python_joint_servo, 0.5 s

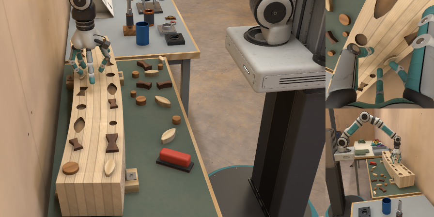R joints 10 39 90 0 51 5, 641 -101 175, -1 0 -100, 97 -25 0, 54, tips 0 -36 147, 113 -36 129, 21 28 146, -20 28 146, -113 -37 129. Torso joints 695. Base. Camera 580 1144 826, -13 -82 -56, -99 15 0
arm.servo_j([0.171, 0.675, 1.579, -0.006, 0.891, 0.086])
arm.gripper.move(0.054)
arm.move_thumb(0.000, -0.036, 0.147)
arm.move_index(0.113, -0.036, 0.129)
arm.move_middle(0.021, 0.028, 0.146)
arm.move_ring(-0.020, 0.028, 0.146)
arm.move_little(-0.113, -0.037, 0.129)
torso.move(0.695)
base.move(0.000, 0.000, 0.000)

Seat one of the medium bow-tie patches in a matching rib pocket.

arm.servo_j([0.252, 0.502, 1.811, -0.009, 0.829, -0.240])
arm.move_index(0.112, -0.036, 0.130)
arm.move_middle(0.021, 0.029, 0.146)
